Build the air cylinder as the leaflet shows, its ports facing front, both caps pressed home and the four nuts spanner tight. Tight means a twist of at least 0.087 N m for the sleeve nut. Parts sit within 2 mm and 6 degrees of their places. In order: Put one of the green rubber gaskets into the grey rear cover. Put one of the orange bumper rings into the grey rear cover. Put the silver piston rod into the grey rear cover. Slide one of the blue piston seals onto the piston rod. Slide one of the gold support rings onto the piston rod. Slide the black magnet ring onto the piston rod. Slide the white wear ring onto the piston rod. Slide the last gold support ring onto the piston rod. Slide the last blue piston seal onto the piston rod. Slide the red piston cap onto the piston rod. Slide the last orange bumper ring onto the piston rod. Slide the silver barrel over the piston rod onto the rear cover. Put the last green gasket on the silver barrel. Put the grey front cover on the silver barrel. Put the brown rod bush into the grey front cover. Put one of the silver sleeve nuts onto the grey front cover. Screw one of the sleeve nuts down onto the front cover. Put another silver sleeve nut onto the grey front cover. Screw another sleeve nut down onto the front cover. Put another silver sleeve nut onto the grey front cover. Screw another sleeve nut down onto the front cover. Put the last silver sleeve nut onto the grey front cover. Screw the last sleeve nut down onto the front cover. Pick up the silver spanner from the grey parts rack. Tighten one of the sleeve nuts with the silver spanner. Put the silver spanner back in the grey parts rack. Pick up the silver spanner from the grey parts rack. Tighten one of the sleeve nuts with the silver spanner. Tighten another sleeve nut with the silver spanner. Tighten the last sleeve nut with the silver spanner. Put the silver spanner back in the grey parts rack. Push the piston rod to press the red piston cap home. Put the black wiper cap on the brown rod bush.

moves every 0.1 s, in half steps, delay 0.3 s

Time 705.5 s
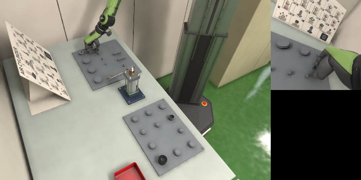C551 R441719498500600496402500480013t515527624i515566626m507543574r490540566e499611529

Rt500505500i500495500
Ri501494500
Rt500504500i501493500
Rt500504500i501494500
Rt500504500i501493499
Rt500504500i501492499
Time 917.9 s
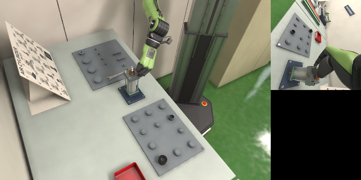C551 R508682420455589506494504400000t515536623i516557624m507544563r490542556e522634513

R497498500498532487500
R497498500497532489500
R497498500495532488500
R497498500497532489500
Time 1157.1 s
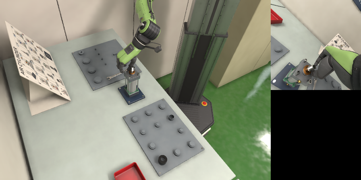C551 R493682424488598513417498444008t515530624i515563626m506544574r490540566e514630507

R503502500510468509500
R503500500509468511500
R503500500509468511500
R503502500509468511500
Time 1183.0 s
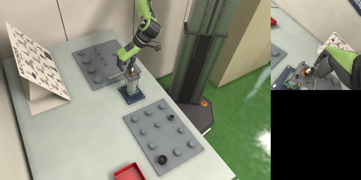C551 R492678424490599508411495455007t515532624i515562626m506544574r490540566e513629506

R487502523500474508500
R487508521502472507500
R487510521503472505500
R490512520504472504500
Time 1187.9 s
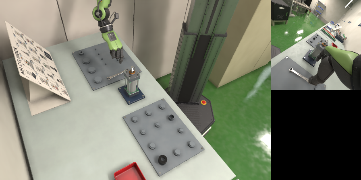C551 R480688453499600499555500417041t515508625i515585626m506544574r490540566e485578502

hold
hold
Rt500497500i500504500
Rt500491500i500510500
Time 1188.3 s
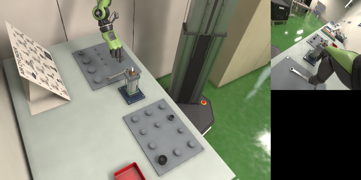C551 R480688454499600499555500417041t515508625i515585626m506544574r490540566e485578502

Rt500484500i500516499
Rt500483499i500515498
hold
hold
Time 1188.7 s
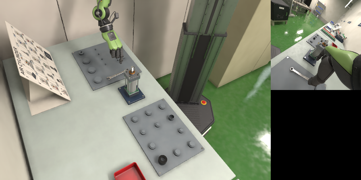C551 R480688454499600499555500417056t515499625i515596626m506544574r490540566e485578502

Rt500499500
hold
hold
R500510500e500510500
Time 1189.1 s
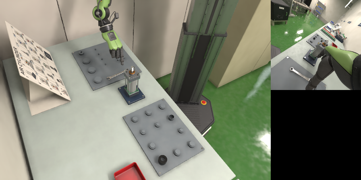C551 R480688454499600499555500417071t515488623i515605624m506544574r490540566e485578502

R500524500e500524500
R500540500e501540501
R500552500e502548504
R500560500e502552507
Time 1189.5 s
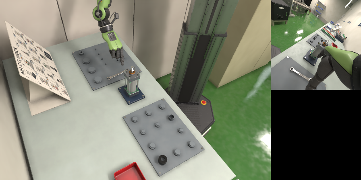C551 R480690454499600499555500417072t515488623i515605624m506544574r490540566e485580502

R500556497e502550504
R500554497e500548503
R500552497e501546501
R500552497e500546500
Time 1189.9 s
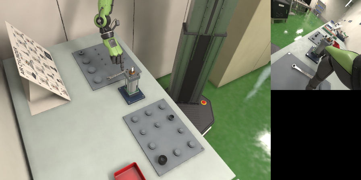C551 R480701454497600498555500416072t515488623i515605624m506544574r490540566e485590503

R497548497e500544497
R497538497e498540493
R499522499e498524493
hold
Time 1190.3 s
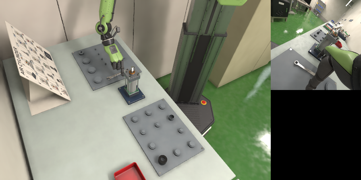C551 R480711454498600499555500416072t515488623i515605624m506544574r490540566e485600503

hold
hold
hold
Rt500503501i500499501
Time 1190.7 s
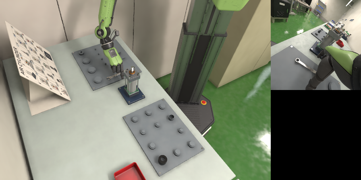C551 R480714454499600499555500417072t515488623i515605624m506544574r490540566e485603502

Rt500511501i500491501
Rt500513501i500489501
Rt500511500i500488500
Rt500508495i500487490
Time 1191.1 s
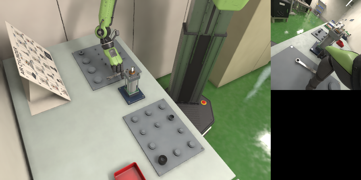C551 R480714454499600499555500417065t515493624i515602625m506544574r490540566e485603502

Rt500510489i500486484
Rt501511483i501489484
Rt501510487i502491492
Rt501512493i502490498
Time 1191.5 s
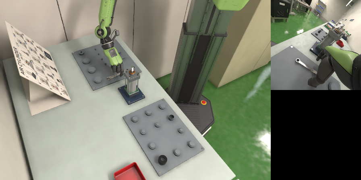C551 R480714454499600499555500417040t515508620i515581616m506544574r490540566e485603502

Rt501510498i501495500
Rt500504499i500495500
Ri500496500
Rt500499500
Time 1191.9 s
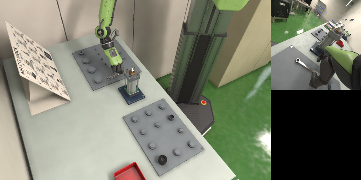C551 R480714454499600499555500417020t517522607i517570608m506544574r490540566e485603502

Rt500503500
Rt501504500
Rt500502499i500498499
Ri500500499
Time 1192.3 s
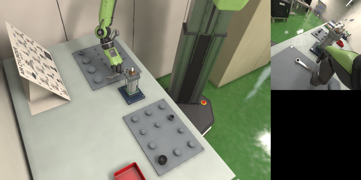C551 R480714454499600499555500417017t517523607i517567608m506544574r490540566e485603502

Rt500501499i500499499
Rt501502500i500501500
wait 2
R501502499
R501512499e500514500
R500528500e500530500
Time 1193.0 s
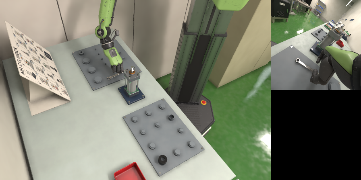C551 R480714454499600499555500417013t518528606i517566607m506544574r490540566e485603502

R500542500e500542500
R500544500e500544500
R500534500e500534500
hold
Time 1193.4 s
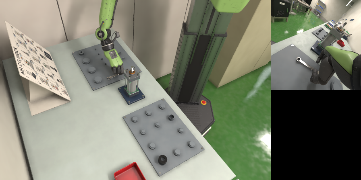C551 R480719454499600499555500417013t518528606i517567607m506544574r490540566e485608502

hold
Ri500500501
hold
hold
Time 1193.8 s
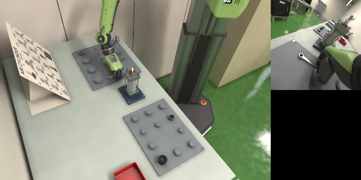C551 R480723454499600499555500417013t518528606i518567607m506544574r490540566e485613502

Rt500504500i500496500
Rt500505500i501495500
Ri501495500
Ri501495500
Ri500495500
Rt500501500i500495500
